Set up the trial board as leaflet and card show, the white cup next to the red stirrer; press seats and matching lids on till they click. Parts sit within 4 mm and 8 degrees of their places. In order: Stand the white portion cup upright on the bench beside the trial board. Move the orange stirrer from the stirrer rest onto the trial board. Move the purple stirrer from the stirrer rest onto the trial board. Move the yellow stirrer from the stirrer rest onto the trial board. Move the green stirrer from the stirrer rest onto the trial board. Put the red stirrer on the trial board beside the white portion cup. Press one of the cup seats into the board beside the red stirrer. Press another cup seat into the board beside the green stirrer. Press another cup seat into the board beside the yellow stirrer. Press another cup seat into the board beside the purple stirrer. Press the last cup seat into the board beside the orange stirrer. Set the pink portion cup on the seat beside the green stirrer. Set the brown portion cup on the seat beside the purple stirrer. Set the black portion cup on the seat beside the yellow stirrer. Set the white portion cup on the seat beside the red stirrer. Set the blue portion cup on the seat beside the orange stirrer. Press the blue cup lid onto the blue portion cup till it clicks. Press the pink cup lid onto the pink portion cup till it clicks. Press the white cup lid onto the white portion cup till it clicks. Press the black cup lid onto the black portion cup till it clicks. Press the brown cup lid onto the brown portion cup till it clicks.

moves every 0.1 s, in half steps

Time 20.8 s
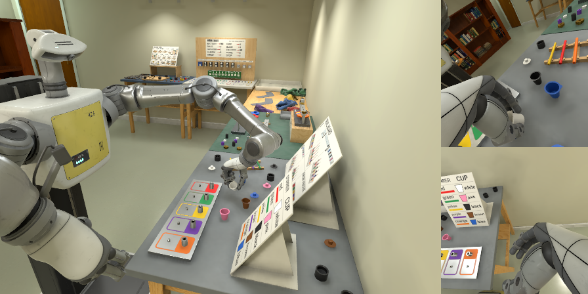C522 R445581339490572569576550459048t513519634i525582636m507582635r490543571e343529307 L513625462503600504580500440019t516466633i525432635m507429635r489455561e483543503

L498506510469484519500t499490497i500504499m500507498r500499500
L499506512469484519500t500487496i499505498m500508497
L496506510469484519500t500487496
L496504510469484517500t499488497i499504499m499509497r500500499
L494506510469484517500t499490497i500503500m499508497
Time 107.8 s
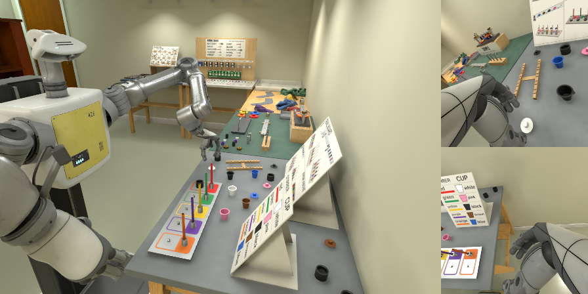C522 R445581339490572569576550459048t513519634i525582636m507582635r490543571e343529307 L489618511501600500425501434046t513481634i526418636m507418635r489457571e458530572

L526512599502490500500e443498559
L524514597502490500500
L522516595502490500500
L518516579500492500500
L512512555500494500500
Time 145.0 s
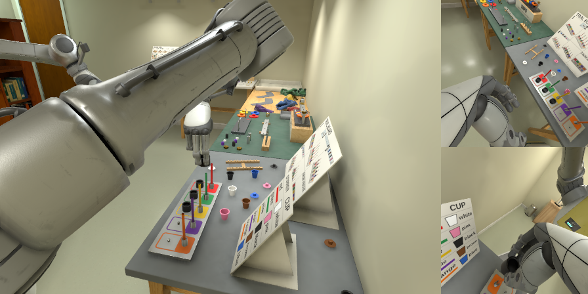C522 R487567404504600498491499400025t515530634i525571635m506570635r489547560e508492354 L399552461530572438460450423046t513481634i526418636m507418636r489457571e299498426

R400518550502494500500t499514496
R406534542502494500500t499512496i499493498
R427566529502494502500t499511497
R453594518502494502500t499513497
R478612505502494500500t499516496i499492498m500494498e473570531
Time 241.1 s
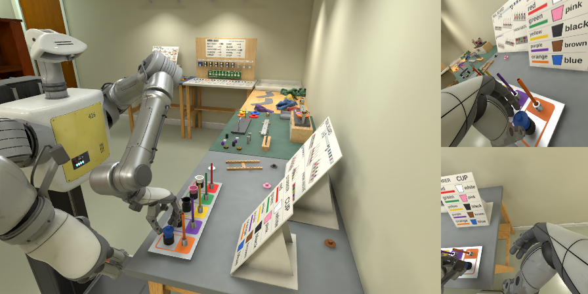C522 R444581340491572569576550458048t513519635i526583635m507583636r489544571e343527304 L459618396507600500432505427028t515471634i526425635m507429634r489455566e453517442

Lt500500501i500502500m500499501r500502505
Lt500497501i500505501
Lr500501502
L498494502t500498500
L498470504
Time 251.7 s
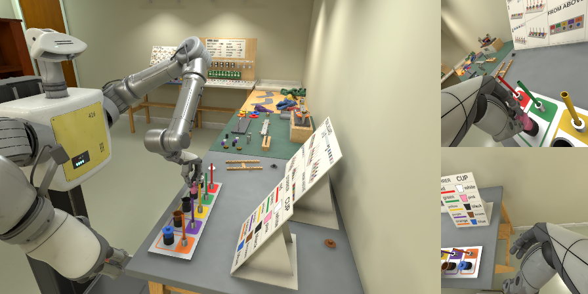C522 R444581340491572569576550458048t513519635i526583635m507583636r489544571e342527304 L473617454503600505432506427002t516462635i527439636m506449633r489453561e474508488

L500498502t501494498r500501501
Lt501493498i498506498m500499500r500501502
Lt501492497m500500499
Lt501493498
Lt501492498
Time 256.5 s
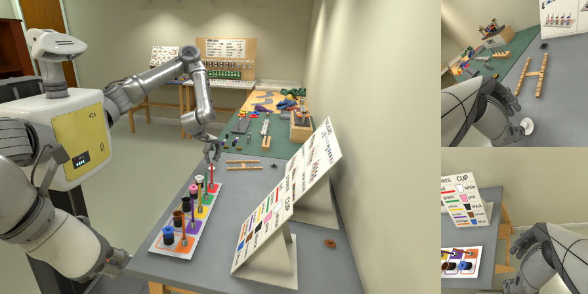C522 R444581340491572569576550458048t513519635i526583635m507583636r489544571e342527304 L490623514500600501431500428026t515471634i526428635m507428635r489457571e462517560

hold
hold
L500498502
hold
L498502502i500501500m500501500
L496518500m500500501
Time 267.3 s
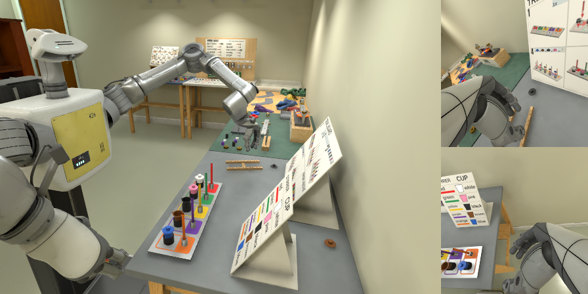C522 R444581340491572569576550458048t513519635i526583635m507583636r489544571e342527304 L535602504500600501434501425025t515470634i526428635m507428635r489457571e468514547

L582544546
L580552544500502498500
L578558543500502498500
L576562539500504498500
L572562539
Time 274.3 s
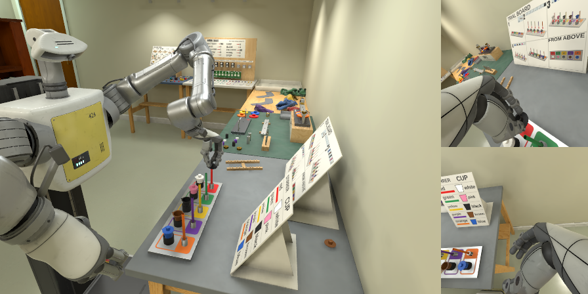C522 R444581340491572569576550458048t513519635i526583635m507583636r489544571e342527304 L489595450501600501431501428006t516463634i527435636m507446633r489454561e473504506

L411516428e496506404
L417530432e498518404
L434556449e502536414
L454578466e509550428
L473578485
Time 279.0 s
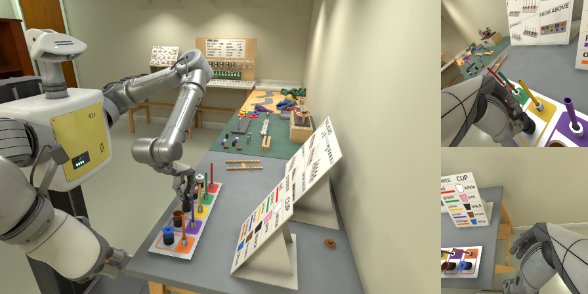C522 R444581340491572569576550458046t514520635i526582635m507582636r489544571e342527304 L469618434504600499438501422005t517462634i527434636m507446633r489454561e475518477

Ri500490500m500494500 Lt499506500i499497499m500485502r500501506
Rt501506500i500495500m500494500 Lt499509500i499494499m500484502r501503508
Rt500501500i500499500m500499500 Lt499509501r500501507
Rt501509498i499497499m500495498r500500499 Lm500493501
Rt500501500i500498500m500498500r500500501 Lt500501500m500498500r500500502
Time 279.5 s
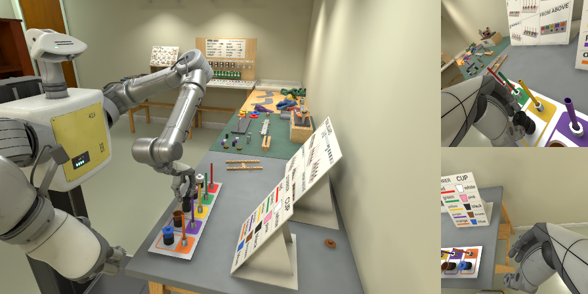C522 R444581340491572569576550458028t515529634i525574635m507574635r489544571e342527304 L469618434503600499438501422027t515471634i525428635m507428635r489456571e475517477

Rt500505499i500498500m500497500r500500501 Lt500499500m500501500
R508486504496498500500t500509498i500495499m500495499r500500498 L498486508498500500500m500501500
R526464505490496498500t500498500i500499500m500499500r500499500 L501462516494504500500m500501500
R546438510482492495500m500501501r500500501 L506436534490508500500
R563420513474490493500m500503501 L513420559484514501500
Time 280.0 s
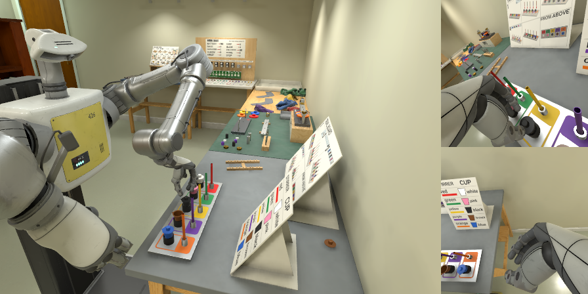C522 R448576339490575566577547458019t516534633i525570635m507569635r489543570e348525304 L469614436503600496436499423026t515470634i525428635m507428635r489457571e475512484

R573412517472488491500i500501500 L513414577480518501500e488432643
R577412519470488491500 L514412583480520501500e477440659
R581418518470488491500e589442522 L512416580480520501500e467456666
R589424516468488491500 L515418577480520501500e456474674
R597442518467488489500 L518422579480520503500e444492683
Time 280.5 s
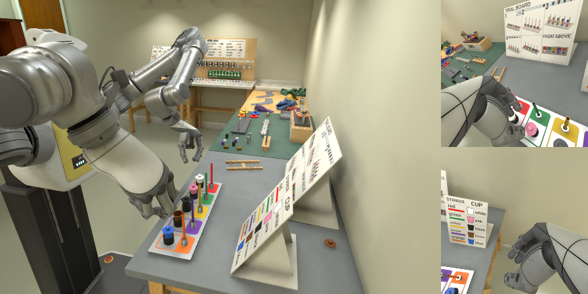C522 R470554342490591541585529457026t515530634i525571635m507572635r489544572e369511308 L473590456500597477423485438026t515470634i525428635m507428635r489457571e467498526

R607468519469488489500 L522426585480522503500e430512689
R611492519469488489500 L524440595478522505500e414536690
R613504519469490489500 L525456605478522505500e400558685
R613512519469490487500 L523474613478520507500e389574669
R615518519471488487500 L521488615480520507500
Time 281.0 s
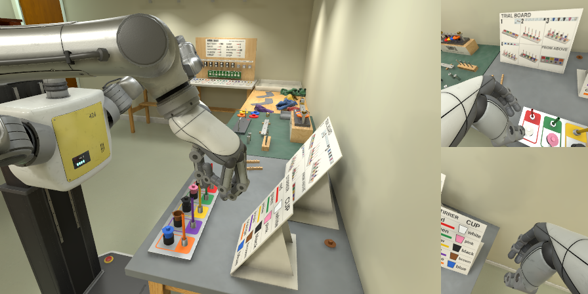C522 R498552346495599515591511461026t515530634i525571635m507572635r489544572e395503319 L479576479490591460414472457026t515470634i525428635m507428635r489457571e444509573

R601520518473490489500 L521498615480520509500
R577518515480492491500 L525506613482522509500
R544510510488496493500 L527510613482520509500
R518504501494498494500 L525512615482520511500
R500502496 L525512613482520511500
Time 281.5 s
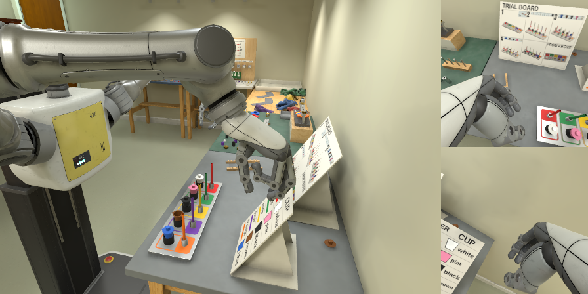C522 R516555349500600500594500466026t515530634i525571635m507572635r489544572e410503327 L485578508474582448411459479026t515470634i525428635m507428635r489457571e416525595

L525514611482522511500
L522514595484518509500
L517512571488514507500
L508508544494510504500
L501502518
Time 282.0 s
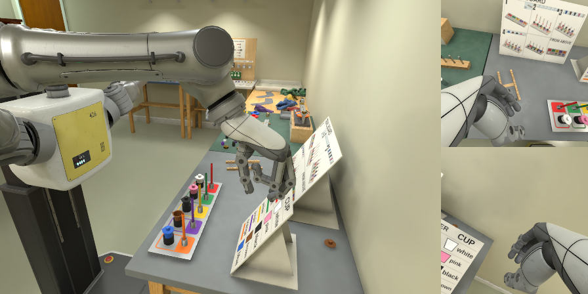C522 R516555349500600500594500466026t515530634i525571635m507572635r489544572e409503327 L490581530460572444413450497026t515470634i525428635m507428635r489457571e409528598

hold
hold
L498498498
R498498500
hold
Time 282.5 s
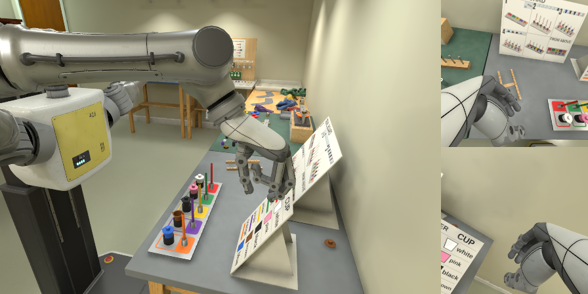C522 R516555349500600500594499466026t515530634i525571635m507572635r489544572e409503327 L490581531460573444413450498026t515470634i525428635m507428635r489457571e409528598

R498498496 L498498494
R496498494
hold
hold
hold
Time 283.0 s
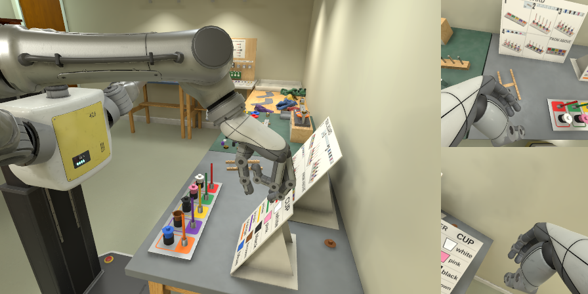C522 R516555348500600500594500466026t515530634i525571635m507572635r489544572e409503327 L490581530460573444413450498026t515470634i525428635m507428635r489457571e409528597

B500499501
B500494505
B499487512
L496496496500500500500 B499480519
B498473525
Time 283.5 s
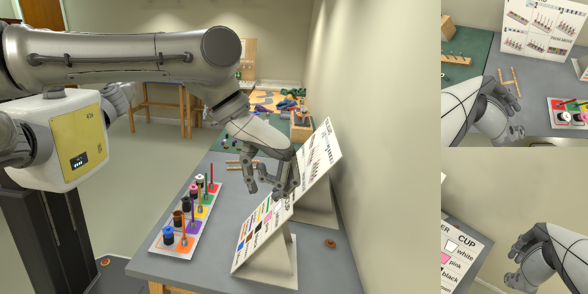C522 R518555349500600500595499469026t515530634i525571635m507572635r489544572e411503324 L485581530462572442413450494026t515470634i525428635m507428635r489457571e404528595

L496496496 B498465531
B498458538
B499452544
B498446549
B498441554
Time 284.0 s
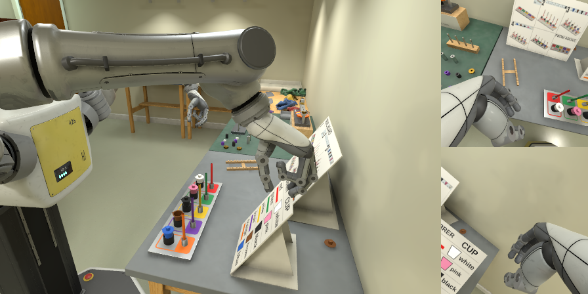C522 R527555352500600500599500484026t515530634i525571635m507572635r489544572e424503312 L467581525471572437415450482026t515470634i525428635m507428635r489457571e379528579

B498437558
B499433561
B499429564
B499427567
R500500496 B499425569
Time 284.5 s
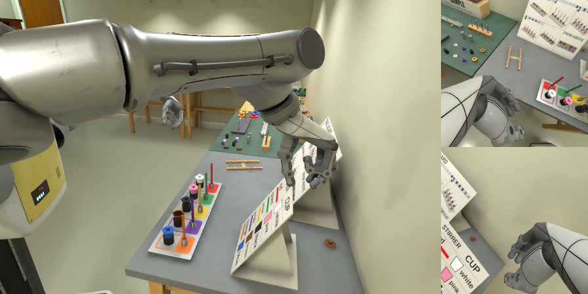C522 R538555358500600500600500507026t515530634i525571635m507572635r489544572e447503297 L441581514486572432422450463026t515470634i525428635m507428635r489457571e344528547

B499424570
B499423571
B499423570
B499424569
B499426568
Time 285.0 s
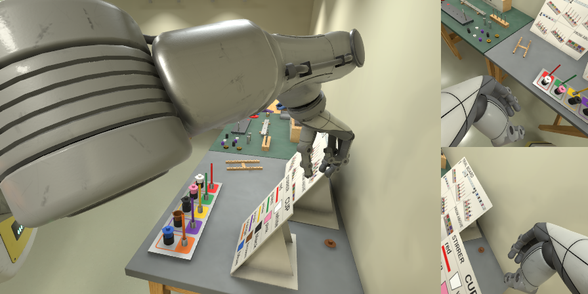C522 R549555368500600500595500531026t515530634i525571635m507572635r489544572e476503287 L416581495503572431433450445026t515470634i525428635m507428635r489457571e314528503

B499429566
B499432562
B498436558
B498440555
B498446550
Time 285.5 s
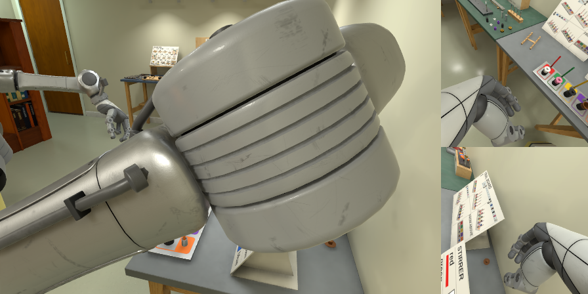C522 R556555379500600500586500551026t515530634i525571635m507572635r489544572e502503284 L400581475518573433447450432026t515470634i525428635m507428635r489457571e297528460

B499451545
B499457539
B499464533
B498471526
B498479520
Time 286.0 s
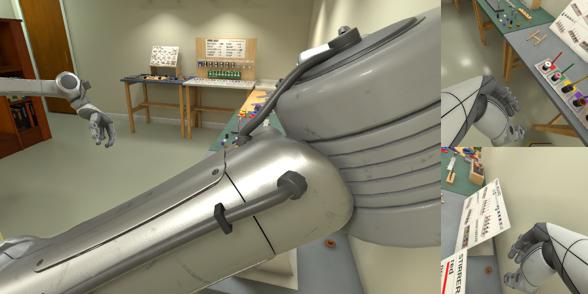C522 R560556385500600500580500560026t515530634i525571635m507572635r489544572e519503285 L393581462525573436455450426026t515470634i525428635m507428635r489457571e292528432

B499486513
B500493506
hold
hold
hold
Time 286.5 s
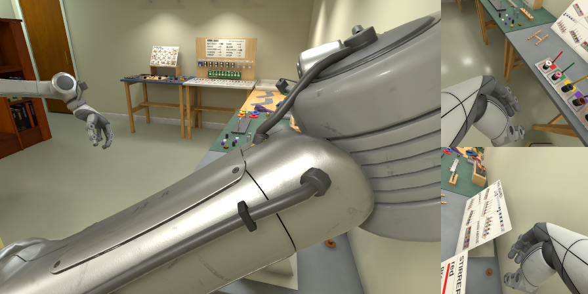C522 R560555387500600500578500562026t515530634i525571635m507572635r489544572e522503285 L391581460527572436456450425026t515470634i525428635m507428635r489457571e292528427

hold
hold
hold
hold
hold
hold
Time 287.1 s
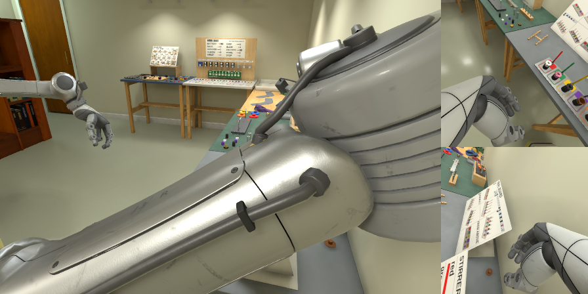C522 R560555387500600500578500562026t515530634i525571635m507572635r489544572e522503285 L391581460527572436456450425026t515470634i525428635m507428635r489457571e292528427

R516518505500496500500
R537538514500490500500
R557558523500484500500
R567566529502480500500
R563580527502482500500
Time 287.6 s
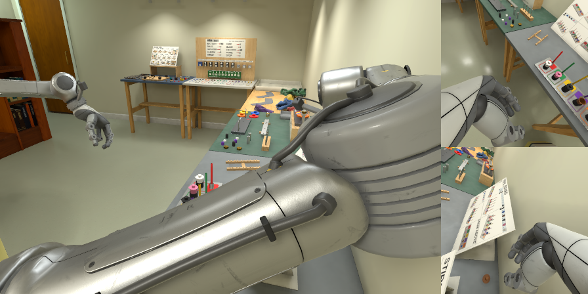C522 R572567393500600500571500571026t515530634i525571635m507572635r489544572e526512290 L392581460527572437457450425026t515470634i525428635m507428635r489457571e292528427

R553592524502486500500
R541600512502492498500
R530604503
R524606499e513552517
R516604499
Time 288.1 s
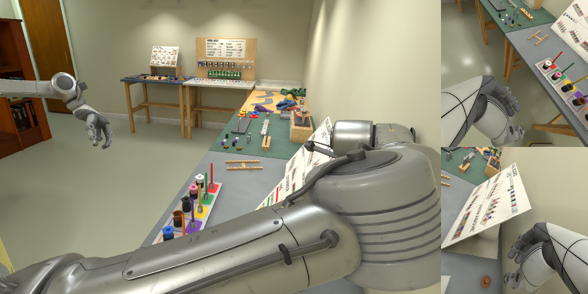C522 R581594395500600500567500574026t515530634i525571635m507572635r489544572e531528297 L391581460527573437456450425026t515470634i525428635m507428635r489457571e291528427

R510598500
R506594498
R504592498
R502588496
R498576496
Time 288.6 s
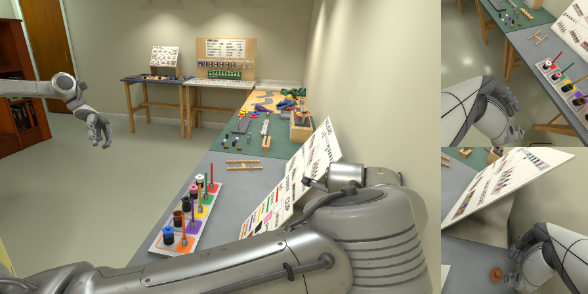C522 R582618396500600500567500574026t515530634i525571635m507572635r489544572e533540300 L391581460527572436456450425026t515470634i525428635m507428635r489457571e291528427

R498558498
R498532498
R498510498
hold
hold
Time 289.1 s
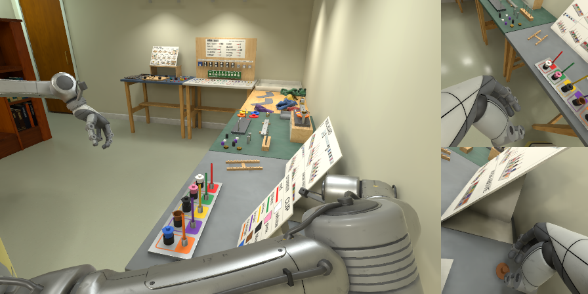C522 R582624396501600500567499574026t515530634i525571635m507572635r489544572e534544301 L391581460527572436456450425026t515470634i525428635m507428635r489457571e291528427

R500514498t500502500i500499500m500498500
R502530500i500499500
R502536500t501511498i500496499m500495498r500500498
R502526500t500501500i500498500m500499500r500500499
R500514498t500505499i500498500m500497499r500500499
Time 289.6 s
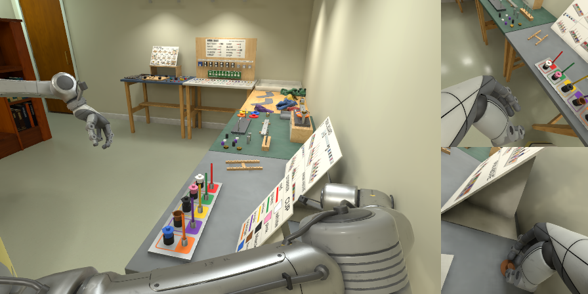C522 R582631396500600500567500574017t516535633i525568635m507568635r489544571e534549302 L392581460527572436456450425026t515470634i525428635m507428635r489457571e291528427

Rt499496501i500501501m500501501r500500501
hold
hold
Rt500501500i500498500m500499500
Rt501505500i500495500m500495500
Ri500494500
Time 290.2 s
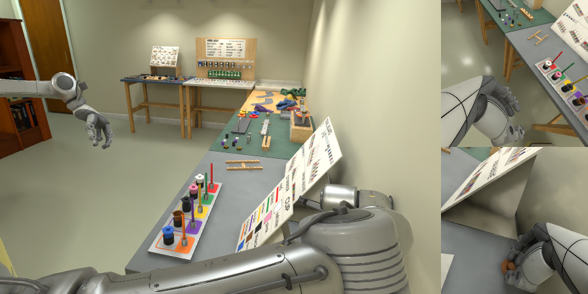C522 R582631396501600500567499574017t516534634i526567636m507567635r489544571e534549302 L391581460527572436456450425026t515470634i525428635m507428635r489457571e291528427

Rt501504500i500494500m500495500
Rt501504500i500494500m500495500
Ri500494500m500495500
Rt500499500i500499499m500495500
Rm500495500
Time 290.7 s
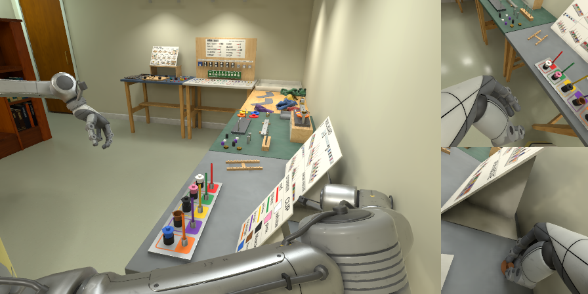C522 R582631396501600500567499574007t516537635i526561636m507559636r489544571e534549302 L391581460527572436456450425026t515470634i525428635m507428635r489457571e291528427

Rt501506499i499496499m500499499
Rt501511497i499493499m500499498r500500497
Rt501510498i499494499m500500499
R500494498t501511497i499494498m500498499r500500497
R500472498t501509497i498494498r500500497
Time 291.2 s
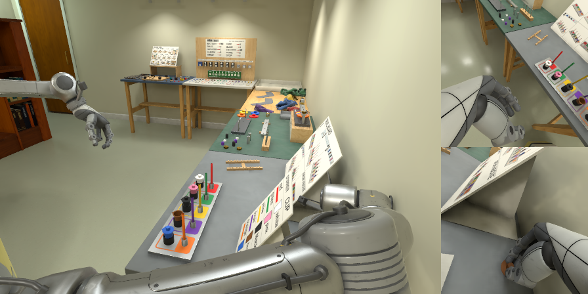C522 R582630396501600500567499574005t517539635i526560636m507558635r489544569e534549302 L391581460527572436456450425026t515470634i525428635m507428635r489457571e291528427

R500442496t501509497i498493498r500500497
R498408496t501509497r500500497e498454492
R494390496t501509497i499492497r500501497e494440492
R486384503500504502500t501510497r500501497
R476388507500510502500t501511497i498492497m499497499r500501497
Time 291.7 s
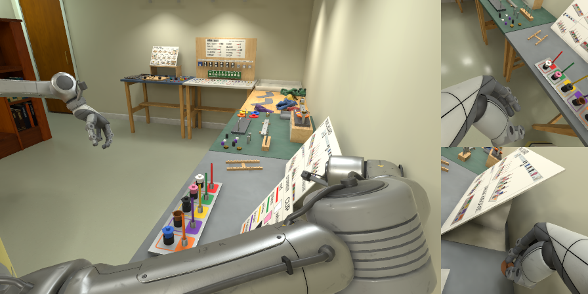C522 R581609396500600501568499573004t517539634i527559636m507558635r489545564e532536299 L391581460527572436456450425026t515470634i525428635m507428635r489457571e291528427

R458394512500520500500t501512496r500501497
R440398511500530500500t501512496
R430402509500536500500t501512496i498491497r500501499
R426404505498536500500t501511496r500501499
R426410505498536500500t501511496
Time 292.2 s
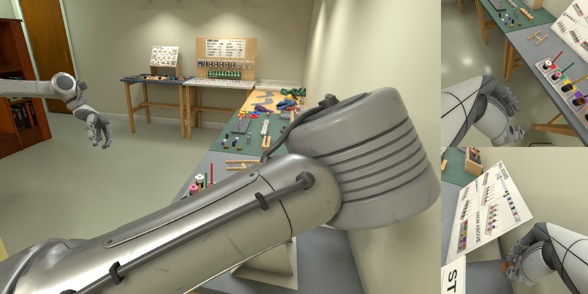C522 R569586399501600502582498557003t517540634i526560636m506557635r489546561e525514301 L391581460527572436456450425026t515470634i525428635m507428635r489457571e291528427

R422412507498538502500t501511497i497490496m500499499e451426534
R416418510498538502500t501511497e446430542
R408424512498538500500t501511497
R400438512498540500500t501511496
R394452513498540500500t501511496
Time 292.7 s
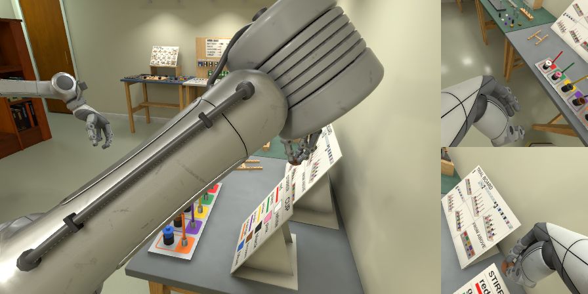C522 R545564402501600502597499523003t517539634i526560636m506557634r489547560e512496309 L391581460527572436456450425026t515470634i525428635m507428635r489457571e292529427

R389472515498538500500t501511496m501500500
R385486515498538502500t500511497
R381494517498536502500t500511497
R381494519498536502500t500511497e433482573
R381496519498536502500t500511496
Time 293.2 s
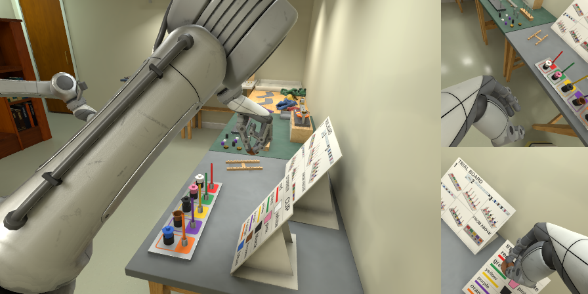C522 R517559407501600501600499490003t517539634i526560636m507557634r489547560e497488323 L391581460527572436456450425026t515470634i525428635m507428635r489457571e292528427

R381498515498536502500t500511496
R384504513498536500500t500511497
R384504511498536500500t500511497i497489496
R385502515498536502500t500511497
R383500517500538502500t500511496e427514565
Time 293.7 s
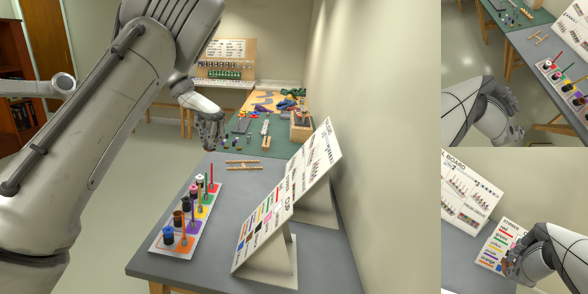C522 R487559411502600500591499459003t517539634i526560636m507557634r489547560e480487338 L391581460527572436456450425026t515470634i525428635m507428635r489457571e292528427

R389516515500538502500t500511497i498489496m500500501e431524565
R398538511500540502500t500511497e443536565
R424566507498540502500t500510497e463552564
R448588506500540502500t500511497
R472606503500538502500t500511496
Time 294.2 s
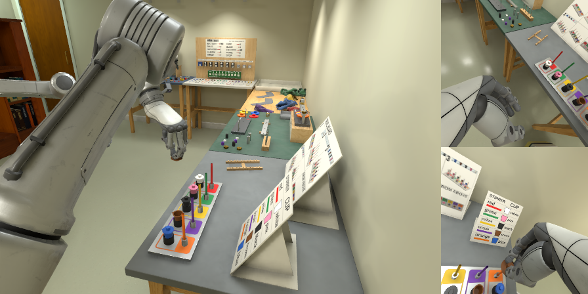C522 R465571414502600500572498430003t517540634i527560636m507558635r489547560e468495353 L391581460527572437456450425026t515470634i525428635m507428635r489457571e292528427

R486614501500536502500t500511496m500500499
R496618496500536502500t500510496
R500618492500536502500t500510497e516580537
R500614494502536502500t500510497e514582535
R500608498502534502500t500510497e513584531
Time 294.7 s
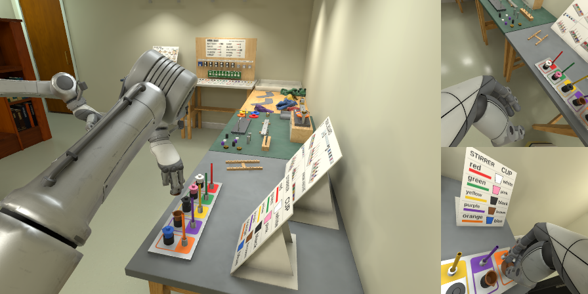C522 R464598414501600499549499413003t517539634i527560636m507558634r489547560e471515363 L391581460527572437456450425026t515470634i525428635m507428635r489457571e292528427

R500588500500528500500t500511497m500500501
R500560500500520500500t500511497
R498530498502510500500t500510497
Rt500509497i497491496
Rt500509497
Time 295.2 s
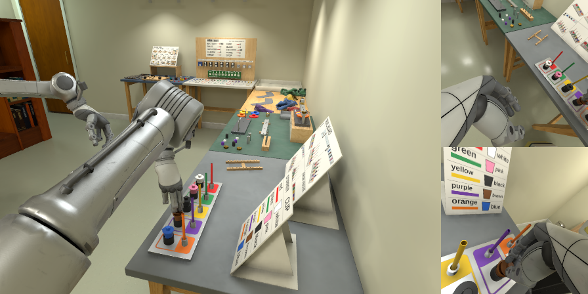C522 R464615415501600499531499405003t517539634i527560636m507558635r489547560e473526366 L391581460527572436456450425026t515470634i525428635m507428635r489457571e292528427

Rt500509497
R502498498t500509497
R504502498502500498500t500509497
R506504498502500494500t500509497
Rt500509497
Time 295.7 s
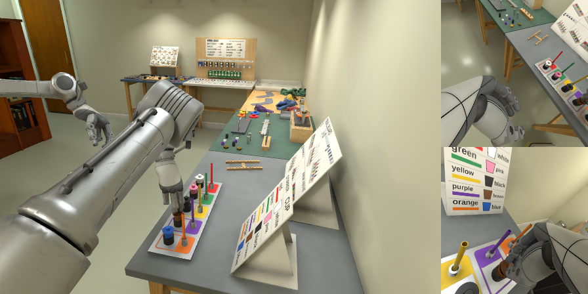C522 R465616415502600500532499405003t517539634i526560636m507557635r489547560e473526367 L391581460527572436456450425026t515470634i525428635m507428635r489457571e292528427

R502500496t500509497
Rt500509498
Rt500509498
Rt500509497
Rt500509497
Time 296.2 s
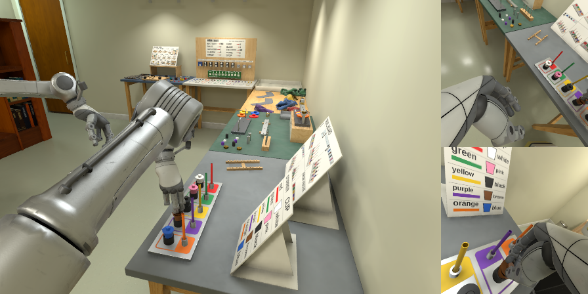C522 R465616415503600500532499405003t517539635i526560636m507557635r489547560e473526367 L391581460527572436456450425026t515470634i525428635m507428635r489457571e292528427

R498500496502500500500t500509497
R498504496504500500500t500509497
R498506494t500509497
R500508494t500509497
R500508496t500509497
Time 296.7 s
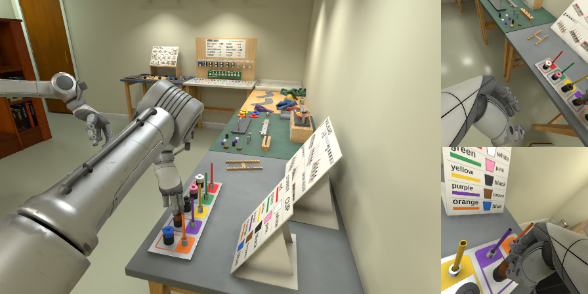C522 R465617414503600502532500405003t517539634i526560636m507557635r489547560e473526366 L391581460527572436456450425026t515470634i525428635m507428635r489457571e292528427

R500510498t500509497
R500508498t500509497
R498508498t500510497i498490497
R498504500t500511497
R500496500t500511497
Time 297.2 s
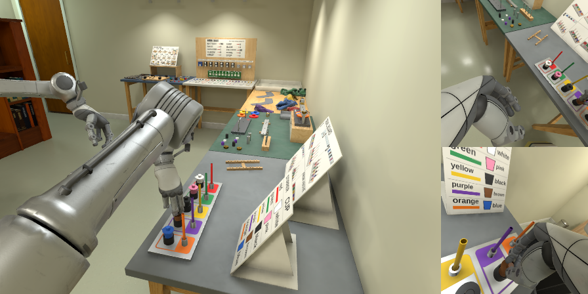C522 R464618415504600502531500405003t517539634i527559636m507557635r489547560e473527367 L391581460527572436456450425026t515470634i525428635m507428635r489457571e292528427

R500492498t500511497
R500490496t500511497m500499499
R500490496t500507498i497493497m500500499
Rt500507498
Rt500507498
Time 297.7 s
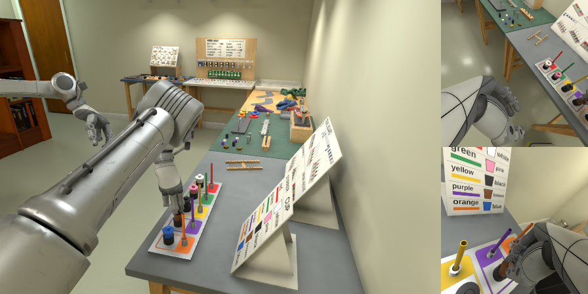C522 R464617415503600502532500405004t517539634i526560636m507558635r489547560e473526366 L391581460527572436456450425026t515470634i525428635m507428635r489457571e292528427

Rt500507498i498492497m500500501r500500501
hold
hold
hold
R500498494
